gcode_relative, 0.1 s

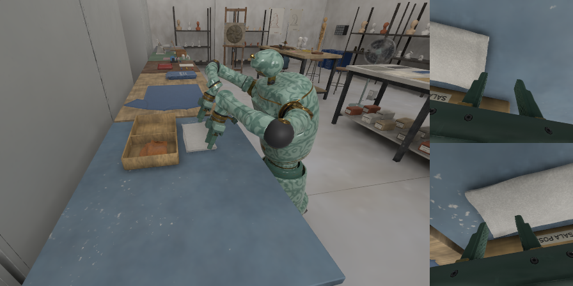R 543 -100 59, 42 1 -91, -1 100 1, 46. L 540 192 60, 34 0 -94, -1 100 -1, 46. Base. Camera 674 962 525, -18 -84 -51, -98 20 1

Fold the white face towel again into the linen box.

M100 (base) 6.6 -8.5 0.0
